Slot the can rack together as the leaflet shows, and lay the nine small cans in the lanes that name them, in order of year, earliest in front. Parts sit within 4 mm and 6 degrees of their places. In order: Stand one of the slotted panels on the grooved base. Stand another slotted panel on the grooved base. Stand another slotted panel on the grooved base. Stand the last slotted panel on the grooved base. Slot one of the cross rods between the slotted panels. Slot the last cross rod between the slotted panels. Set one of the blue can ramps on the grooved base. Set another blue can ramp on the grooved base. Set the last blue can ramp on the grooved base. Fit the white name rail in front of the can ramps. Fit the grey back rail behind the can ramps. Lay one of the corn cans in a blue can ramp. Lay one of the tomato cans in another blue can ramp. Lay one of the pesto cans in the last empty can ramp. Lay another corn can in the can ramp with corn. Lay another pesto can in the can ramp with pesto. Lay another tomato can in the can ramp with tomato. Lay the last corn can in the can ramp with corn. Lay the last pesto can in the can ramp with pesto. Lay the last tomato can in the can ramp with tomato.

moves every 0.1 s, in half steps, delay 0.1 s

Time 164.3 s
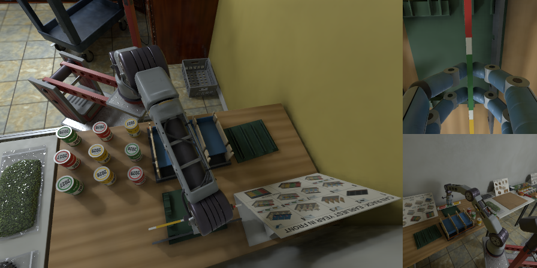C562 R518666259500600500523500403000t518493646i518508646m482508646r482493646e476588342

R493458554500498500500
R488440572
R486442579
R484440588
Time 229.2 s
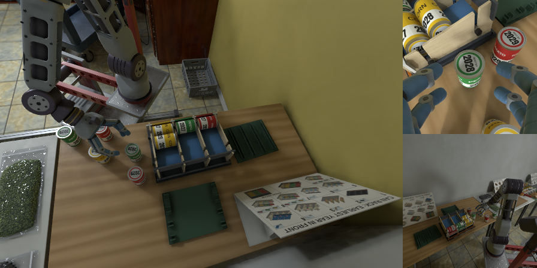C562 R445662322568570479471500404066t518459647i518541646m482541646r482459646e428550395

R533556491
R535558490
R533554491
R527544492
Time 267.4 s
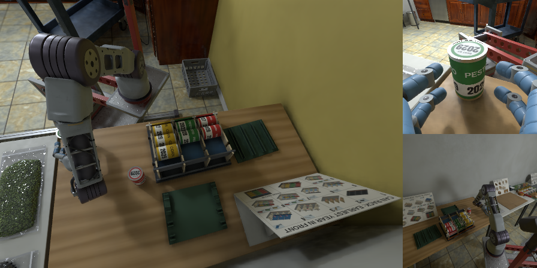C562 R394679330442530575579500561066t519459647i518541647m482541647r482459647e433583338

R479520523
R494506508
hold
Rt500502500i500498500m500498500r500502500
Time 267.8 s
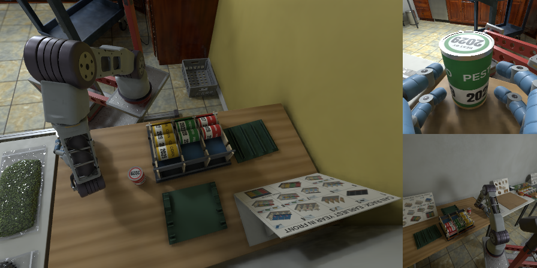C562 R391681333442531575579500561066t519459647i518541647m482541647r482459647e432583338

Rt500505500i500495500m500495500r500505500
Rt500509500i500491500m500491500r500509500
Rt500510500i500489500m500489500r500511500
Rt500504499i500494499m500494499r500506499
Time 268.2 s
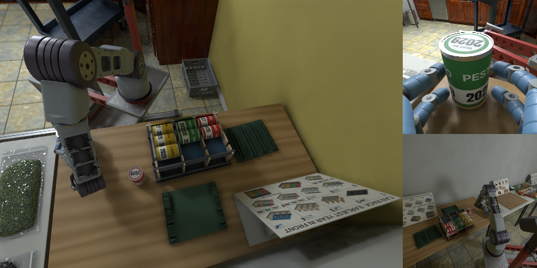C562 R391681333442531575579500561052t519466647i518534647m482533647r482467647e432583338

Rt500511497i500483496m500483496r500517496
Rt500522493i500468489m500470489r500530489
Rt500527491i500461485m500463485r500537485
Ri500462485
R500502500i500464486m500466487r500534487
Rt500524492i500465487m500467488r500533487
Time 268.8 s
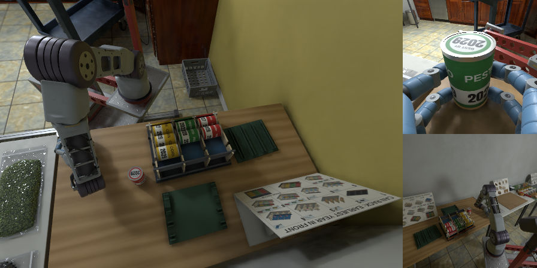C562 R391681333442531575579500561047t519468646i518531646m482530646r482470646e432583338

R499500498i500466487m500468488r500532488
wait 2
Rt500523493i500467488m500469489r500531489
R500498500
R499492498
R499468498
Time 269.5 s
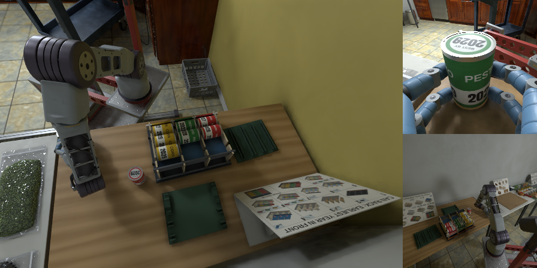C562 R391681332442531575579500561047t519468646i518532646m482530646r482470646e432583338

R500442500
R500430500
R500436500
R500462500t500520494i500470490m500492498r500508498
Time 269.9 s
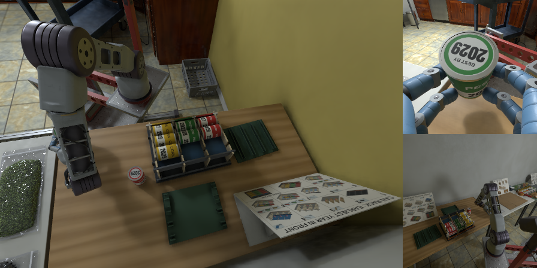C562 R391669332442531575579500561047t519468646i518532646m482508639r482492639e432575345

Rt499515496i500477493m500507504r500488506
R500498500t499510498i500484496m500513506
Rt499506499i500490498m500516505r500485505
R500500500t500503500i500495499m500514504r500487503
